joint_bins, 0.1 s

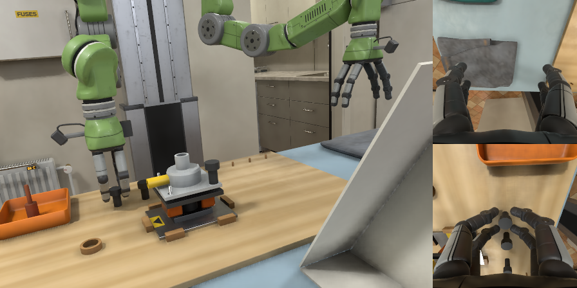R joints 8 -24 60 64 136 125 -52, 445 -249 48, 0 0 -100, -100 1 0, 18, tips 19 -17 147, 18 17 147, -18 17 147, -18 -17 147. L joints 25 -8 68 51 122 145 -173, 478 386 153, 0 0 -100, 0 -100 0, 126, tips 18 74 147, 18 -74 147, -18 -74 147, -18 74 147. Torso joints 811. Base. Camera 1091 -290 280, -89 38 -25, 41 91 -9

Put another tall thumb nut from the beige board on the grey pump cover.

128 128 128 128 128 128 128 17 128 128 128 128 128 128 128 128 128 128 128 128 128 128 128 128 128 128 128 255 128 128 128 128 128 128 128 128 128 128 128 128 128 128 128 128
